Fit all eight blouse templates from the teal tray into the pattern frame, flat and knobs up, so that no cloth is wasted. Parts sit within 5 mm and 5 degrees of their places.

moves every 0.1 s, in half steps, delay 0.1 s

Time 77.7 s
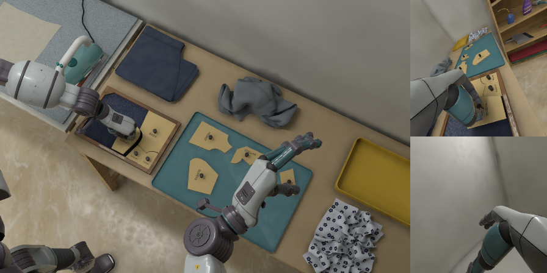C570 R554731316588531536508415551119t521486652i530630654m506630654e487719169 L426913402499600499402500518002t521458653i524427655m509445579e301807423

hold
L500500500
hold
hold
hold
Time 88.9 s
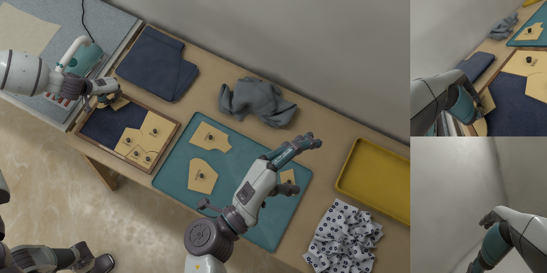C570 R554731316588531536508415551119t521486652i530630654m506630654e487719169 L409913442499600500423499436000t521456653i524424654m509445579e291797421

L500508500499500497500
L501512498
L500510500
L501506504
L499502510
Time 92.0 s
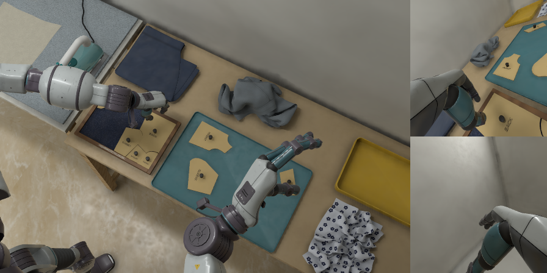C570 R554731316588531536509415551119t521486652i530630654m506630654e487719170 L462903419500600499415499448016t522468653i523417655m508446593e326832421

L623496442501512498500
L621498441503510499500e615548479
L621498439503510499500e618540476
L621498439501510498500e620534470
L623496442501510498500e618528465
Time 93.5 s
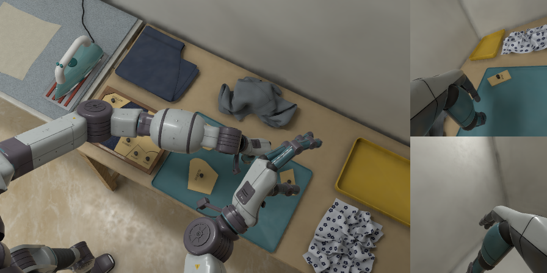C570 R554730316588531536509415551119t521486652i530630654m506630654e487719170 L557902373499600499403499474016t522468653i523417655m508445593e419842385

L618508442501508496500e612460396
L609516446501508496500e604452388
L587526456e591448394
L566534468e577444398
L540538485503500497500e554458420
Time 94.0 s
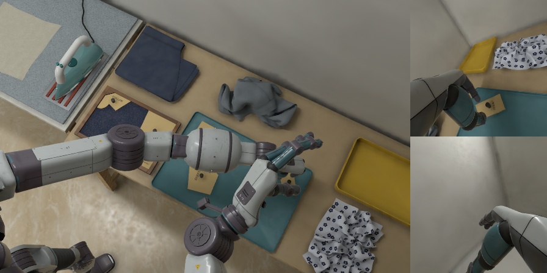C570 R554731316588531536509415551119t521486652i530630654m506630654e487719170 L582907360499600499402499480016t522468653i523417655m508445593e445828357

L520530496
L505522504
hold
hold
R500500500
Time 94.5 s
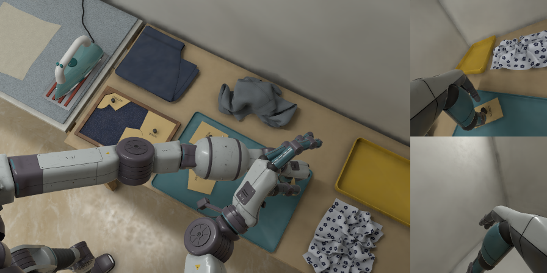C570 R554730317588530536508415551119t521486652i530630654m506630654e487719169 L585911359500600500402500480016t522468653i523417655m508445593e450825349

L498504499
hold
hold
hold
hold
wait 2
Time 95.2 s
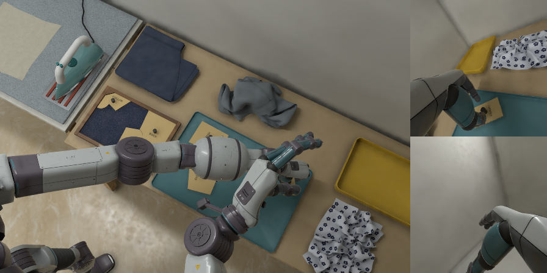C570 R554730316588530536508415551119t521486652i530630654m506630654e487719169 L585911359500600500402500480016t522468653i523417655m508445593e449826349

L500502500
hold
hold
hold
L497514501t500498500i500504500
L496526501t500495500i501506500
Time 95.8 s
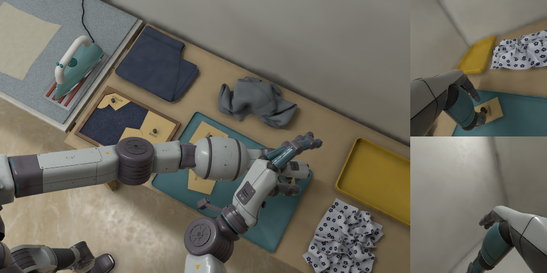C570 R554730316588530536508415551119t521486652i530630654m506630654e487719169 L585912360500600500402500480016t522468653i523417655m508445593e450826348

L498530499i501506500
L503518499t500496500i501506500
L503508499t499496500i500506500
Lt499496500i500506500
Lt500496500i501506500
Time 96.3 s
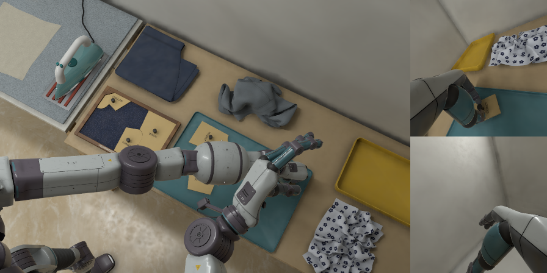C570 R554731316588531536508415551119t521486652i530630654m506630654e487719169 L585917359500600500402500480004t521461653i524427655m508445593e452825342

Lt501500500i500502499
Lt501496499i501505498m500500499
Lt501492498i501508497m500501496
Lt501490497i502509497
Lm500500496
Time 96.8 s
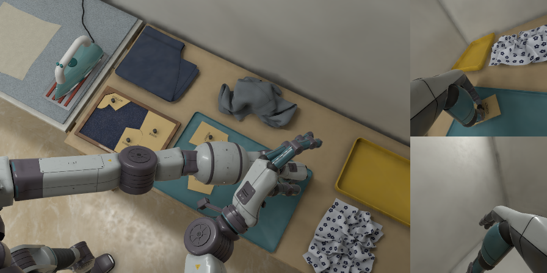C570 R554731316588531536508415551119t521486652i530630654m506630654e487719169 L585917359500600500402500480002t522460653i524429655m508446590e452825342

Li501510497m500500496
Lm500500496
Lm500500496
L500498500
L500486500m500500496
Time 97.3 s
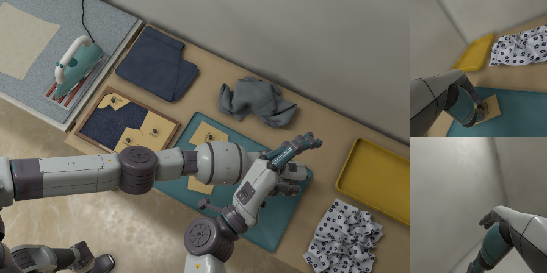C570 R554731316588531536508415551119t521486652i530630654m506630654e487719169 L585917359500600500402500480002t521460653i524429655m508446584e452825342

L497470501e479508562
L488456505m500500496e463512593
L475450507e455512603
L461452511497502501500m500499498
L438462518497506501500
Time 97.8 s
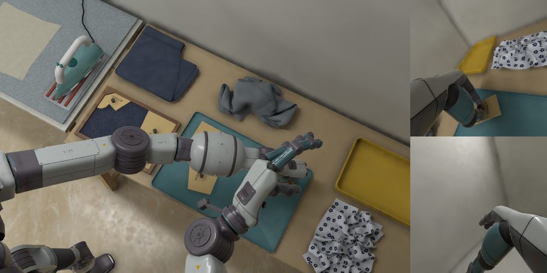C570 R554731317588531536508415551119t521486652i530630654m506630654e487719169 L580907360500600501402500480002t521460653i524429655m509445579e443828363

L413474523497508501500
L388490530497508501500
L376492537497510501500e385524621
L368496541497512501500e379514613
L366500540497512501500e379510601
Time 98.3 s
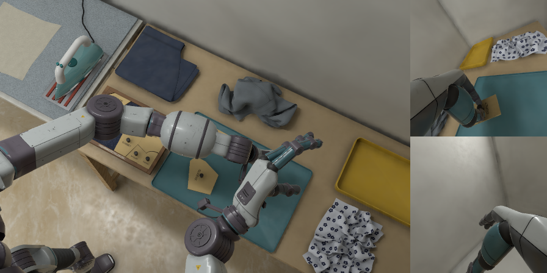C570 R554730317588530537508415551119t521486652i530630654m506630654e487719169 L553902368501600501401501488002t521460653i524429655m509445579e416834394

L367500538497510503500e379506588
L367500536497510503500e380500578
L367500536497512503500e380492572
L367502536497512503500e380488563
L367502538499512504500e379484559
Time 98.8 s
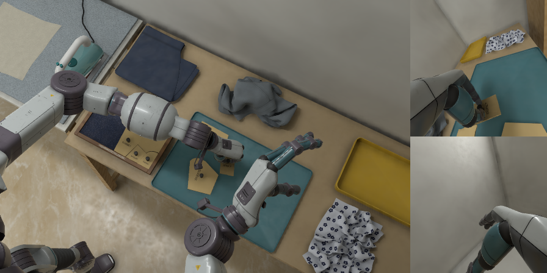C570 R554731316588530537508415551119t521486652i530630654m506630654e487719169 L519903377501600501400501497002t521460653i524429655m509445579e384834414

L367502538499510502500e377476552
L367500538497510501500
L367500536497510501500
L369500537497512501500
L369500537499512504500
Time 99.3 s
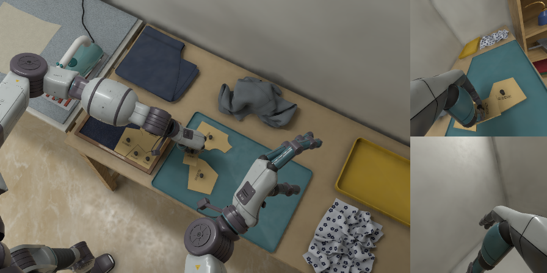C570 R554731316588530537508415551119t521486652i530630654m506630654e487719169 L485903386501600500400501506002t521460653i524429655m509445579e352827425

L372498540499510502500
L372500536497510501500
L368502535497512501500e386434511
L368500535499512504500e387426507
L369500537499510504500
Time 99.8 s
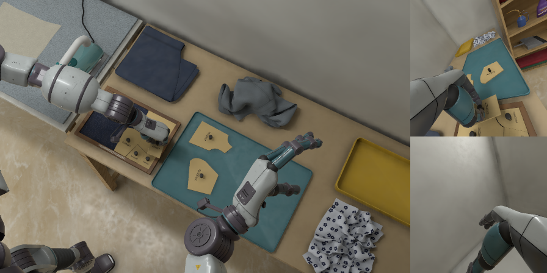C570 R554731316588530537508415551119t521486652i530630654m506630654e487719169 L452903395501600501401500516002t521460653i524429655m509445579e322812428

L370500535499510504500
L372506536499510504500
L376510537499508504500
L391518535
L411528529499502502500
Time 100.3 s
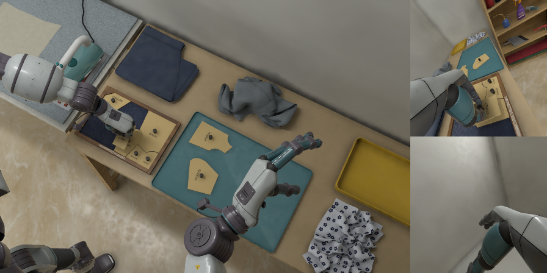C570 R554730316588530537508415551119t521486652i530630654m506630654e487719169 L420905403499600501403499523002t521460653i524429655m509445579e298795424

L442532520
L469530511
L490520505
L497510501499500502500
L500502500
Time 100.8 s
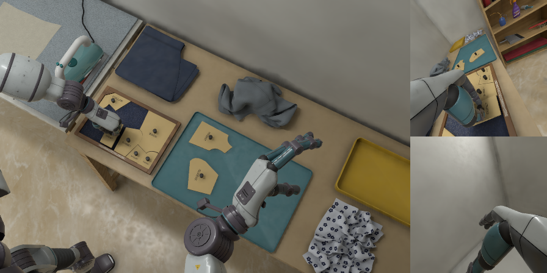C570 R554731316588531536508415551119t521486652i530630654m506630654e487719169 L412911406498600500403498523002t521460653i524429655m509445579e294793423

hold
hold
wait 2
L502498501
hold
hold
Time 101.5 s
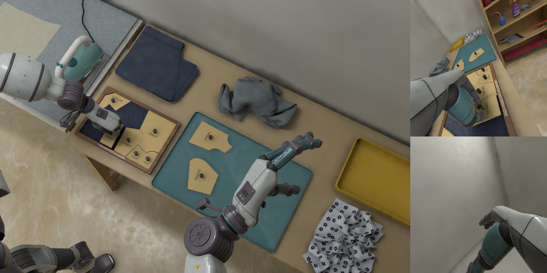C570 R554731316588531536508415551119t521486652i530630654m506630654e487719169 L412910406498600500403498523002t521460653i524429655m509445579e294793423

hold
L501512503501500498500
L503522505501500496500
L501518504
L501506503
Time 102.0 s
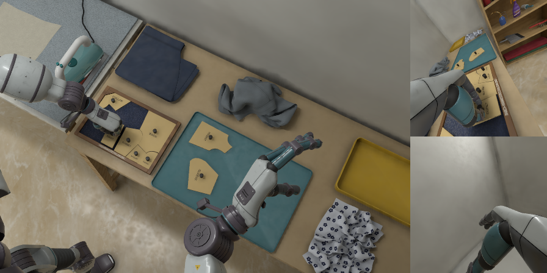C570 R554731316588531536508415551119t521486652i530630654m506630654e487719169 L412913406499600500403499523002t521460653i524429655m509445579e295794423

hold
hold
hold
hold
hold
L498504499499502497500
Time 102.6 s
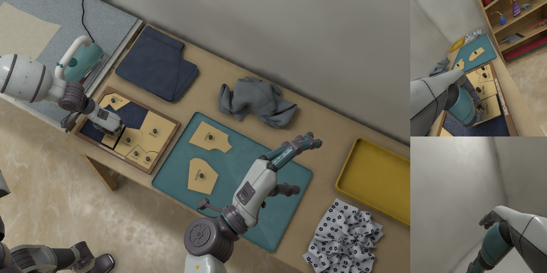C570 R554731316588531536508415551119t521486652i530630654m506630654e487719169 L412913407499600501403499523002t521460653i524429655m509445579e295794423

L498508499497502497500
L498510499
L501510498
L502506494t501490498i501508498m500499500
L502502492
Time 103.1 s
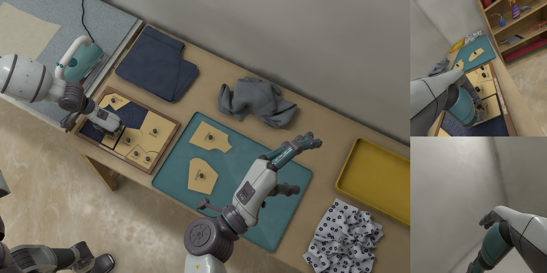C570 R554731316588531536508415551119t521486652i530630654m506630654e487719169 L412915406501600499403501524002t521460653i524429655m509445579e296795423

L504500493
L502502492
hold
L501500498
hold
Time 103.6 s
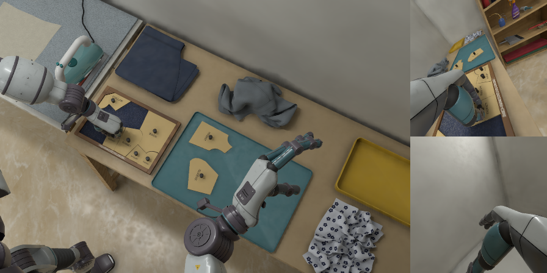C570 R554731316588531536508415551119t521486652i530630654m506630654e487719169 L413916405501600499403501524002t521460653i524429655m509444579e296796423

hold
hold
L500504500t501495499i501505499
L500506500t500499500i500501500
Lt500501500i500499500
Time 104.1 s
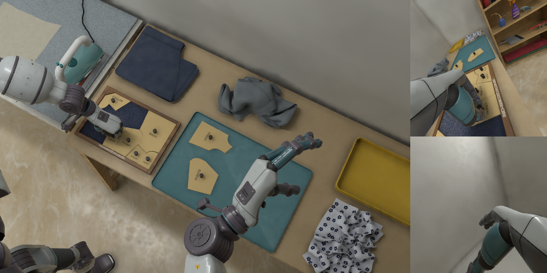C570 R554730316588530536508415551119t521486652i530630654m506630654e487719169 L413916405501600499403501524003t521460653i524428656m509444579e296796423

hold
Lt500501500i500499500
L500496500t500501500
L500482500t500505500i499494500m500500501
L506464500t500508500i498488499m500499504
L526446491500506500500m500502508
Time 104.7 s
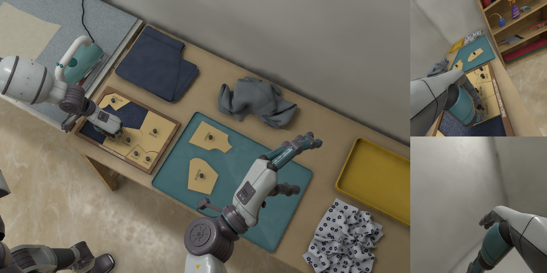C570 R554731317588531536508415551119t521486652i530630654m506630654e487719169 L413914405501600499403501524009t521464653i524424656m509444579e295795423

L553436479500514500500t500503500i499494500m500504507
L585450461500532500500t501500500i500499500m500501507
L609472452500548500500t501499500m500500506e595556525
L622492444500556500500m500498504
L623498446500558500500m500500503
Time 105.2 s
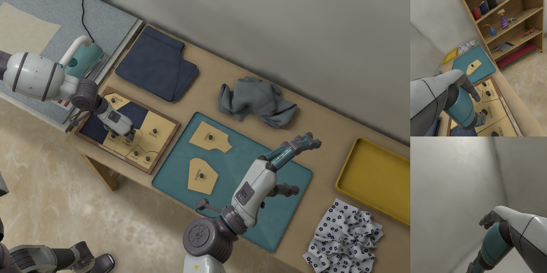C570 R553730316588531536508415551119t521486652i530630654m506630654e487719169 L432903396501600499412501548017t521469653i523416655m509446591e312804428

L620504443499558502500
L622498443500556500500
L623498442502556501500e661554495
L622500444502556501500e668546485
L622502444502556501500e670540471
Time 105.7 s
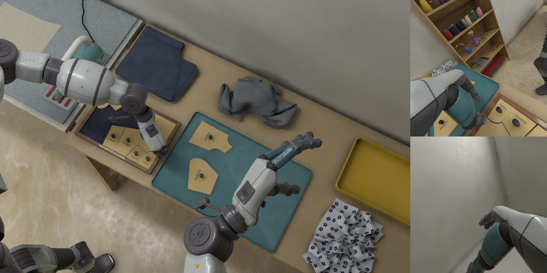C570 R554730316588531536509415551119t521486652i530630654m506630654e487719170 L463903382500600499447501585016t522468653i523416655m509446592e351820428

L622500443500556500500e670532458
L620502445500556500500e669524448
L611510446502550501500e661522439
L594522454502534501500e630518440
L574532464503518499500
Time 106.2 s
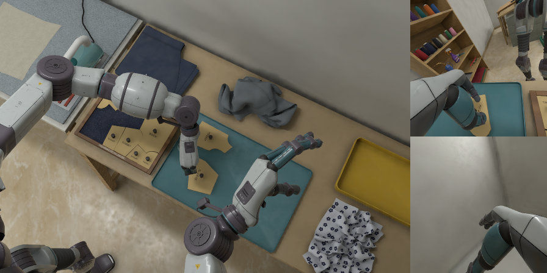C570 R554731316588531536509415552119t521486652i530630654m506630654e487719170 L493904368500600499492501600016t522468653i523416655m509446592e392827414

L540538479503506499500
L516532490
L500518500
hold
L499502502
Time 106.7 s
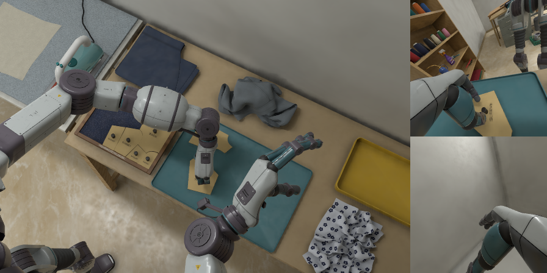C570 R554730316588530536508415551119t521486652i530630654m506630654e487719169 L501911364500600499497501600016t522468653i523416655m509446592e399830409

hold
hold
hold
hold
hold
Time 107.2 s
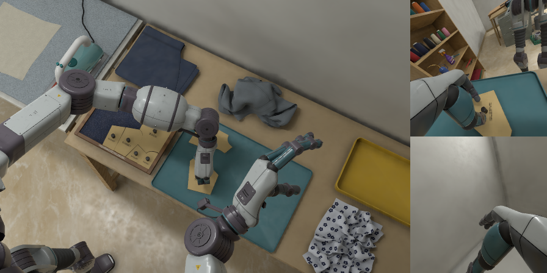C570 R554731316588531536508415551119t521486652i530630654m506630654e487719169 L501911364500600500497500600016t522468653i523416655m509446592e399830409

hold
L498514499t500497500i500502500
L498526499t500494500i501506500
L498532499
L499524502t500495500i501506500
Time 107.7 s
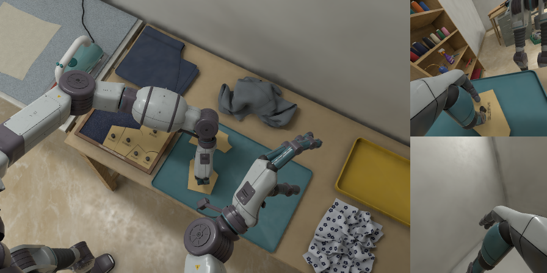C570 R554731316588531536508415551119t521486652i530630654m506630654e487719169 L500914364500600500497500600011t522464654i523420655m509446592e399832408

L500514500t499495500i500505500
Lt499495500i500505500
L501500498500502500500t500495500i501506500
L500500500t500499500i500502500
L500500500t501496498i501505498m500500499
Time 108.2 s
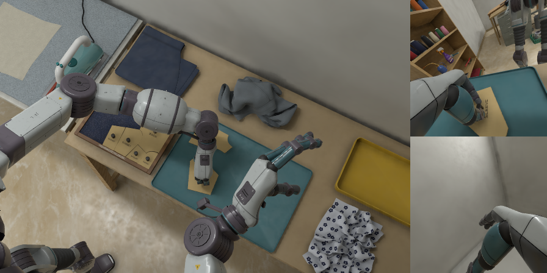C570 R554730316588530536508415551119t521486652i530630654m506630654e487719169 L500917364500600500498500600002t521459654i524426656m509446592e399833407

Lt501492497i501507497m500500496
Lt501490497i501509497
Lm500500496
Lm500500496
Lm500500496
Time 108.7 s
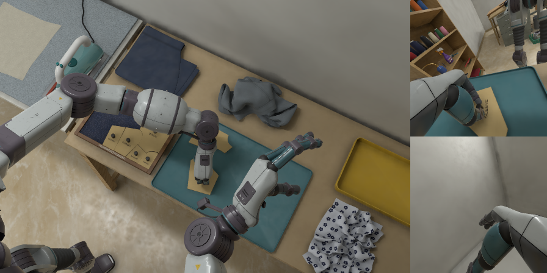C570 R554731316588531536508415551119t521486652i530630654m506630654e487719169 L501917365500600500498500600001t521458653i524427655m509446588e399833407

Lm500500496
L500498500
L500482500m500500496
L497462503500498500500e493478517
L486440512500492500500e474466532
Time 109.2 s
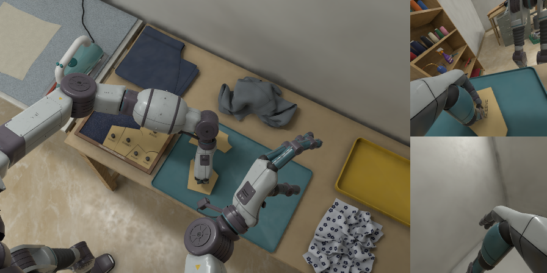C570 R554731316588531536508415551119t521486652i530630654m506630654e487719169 L501915364500600500498500600001t521458653i524427655m509446582e398831409

L467430525500484500500m500499498e446464546
L443442549500466500500e406470559
L424466569499450502500e374476564
L411488579497442501500e356480558
L411498577498440499500e353478549
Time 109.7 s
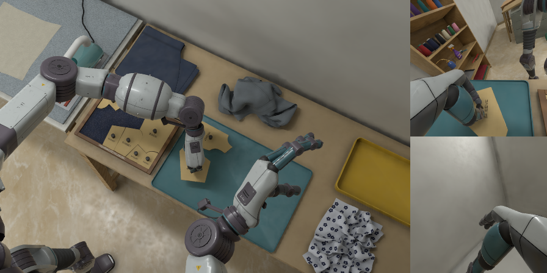C570 R554731316588531537508415551119t521486652i530630654m506630654e487719169 L488902375500600501470499595002t521458653i524427655m509445580e374823422

L411502577498440499500e354474539
L412502573498440499500e359468530
L413498572498440499500
L413498572500440500500
L412500573499440502500
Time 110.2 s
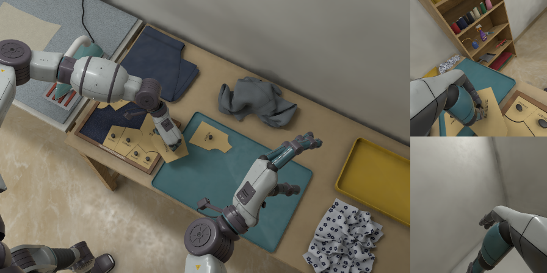C570 R554730316588530537508415551119t521486652i530630654m506630654e487719169 L466902394500600500425500567002t521458653i524427655m509445579e339815429

L414502574500440506500
L416502575501440509500
L417502573501442509500
L414504576501448509500
L411508577501458509500
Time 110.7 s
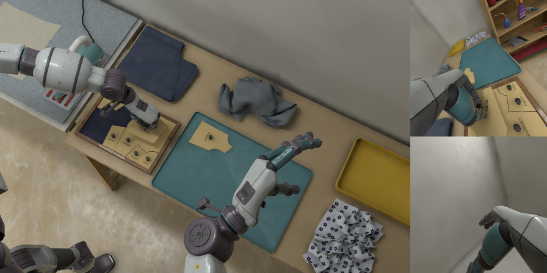C570 R554731316588530537508415551119t521486652i530630654m506630654e487719169 L443902413494600499402494520002t521458653i524427655m509445579e314804428

L420516569501476511500e450464493
L435528555501490511500
L462530534
L481530515
L494516506
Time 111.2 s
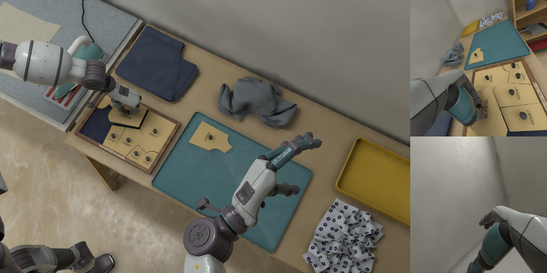C570 R554731317588531536508415551119t521486652i530630654m506630654e487719169 L427908427487599498401488504002t521458653i524427655m509445579e307800427

L497506501
hold
hold
L501506498499502502500
L501512496499502504500
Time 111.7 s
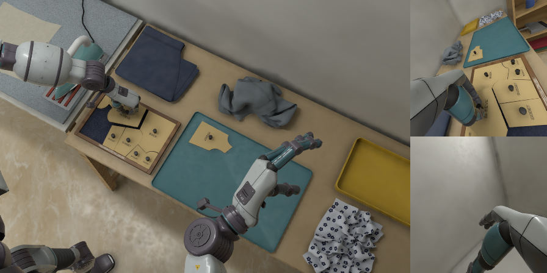C570 R554730316588530536508415551119t521486652i530630654m506630654e487719169 L426909428487599498401487504002t521458653i524427655m509445579e307800427

L501510496
Lt502491498m500499499
hold
hold
L500500500
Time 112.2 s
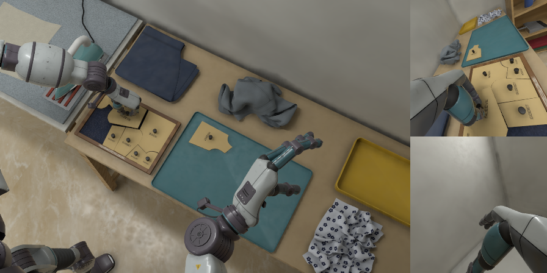C570 R554731316588531536508415551119t521486652i530630654m506630654e487719169 L426911427486599498401486505002t521458653i524427655m509444579e308801427

hold
hold
L500506500500502500500
L500510500
L500514500500502500500
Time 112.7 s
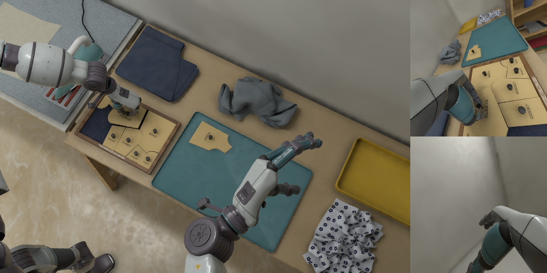C570 R554731316588531536508415551119t521486652i530630654m506630654e487719169 L426912427485599498401486506002t521458653i524427655m509444579e308801427

L502510501
L508508502
L513504504501500498500
L510504503502500494500
L502506501500500492500
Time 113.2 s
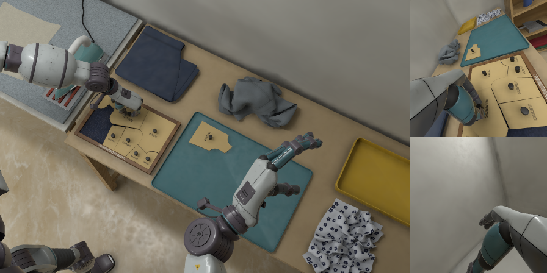C570 R554731316588531536508415551119t521486652i530630654m506630654e487719169 L428914428487599498401487506002t522459653i524428655m509444579e310803427

L496506499501500490500
L496506499502500488500
L496506499503500490500
L496506499502500492500
hold
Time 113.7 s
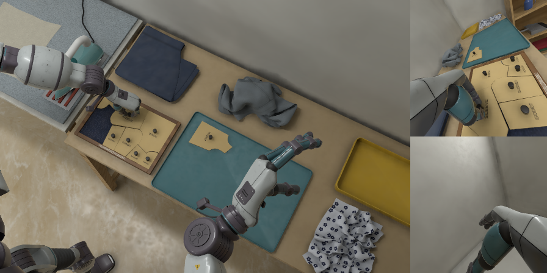C570 R554731316588531536508415551119t521486652i530630654m506630654e487719169 L427915428495600500400495506002t521459653i524428655m509444579e307802427

L499502497
hold
hold
hold
L502502501t501495499i501504499
Lt499500500i500501500
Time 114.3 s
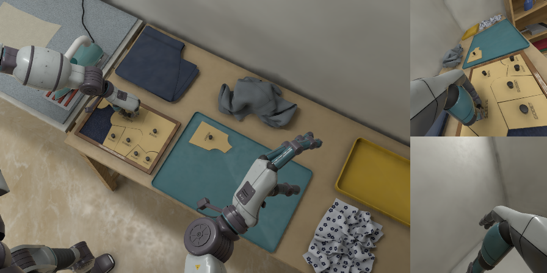C570 R554731316588531536508415551119t521486652i530630654m506630654e487719169 L427916427496600500400496506002t521459654i524427655m509444579e307802426

Lt500501500i500499500
hold
Lt501500500i500499500
L498498499t501501500i500498500
L498486499t500505500i499494500m500500501
L503470499t500508499i499490499m500499504
L518450495501504498500i499492500m500502508
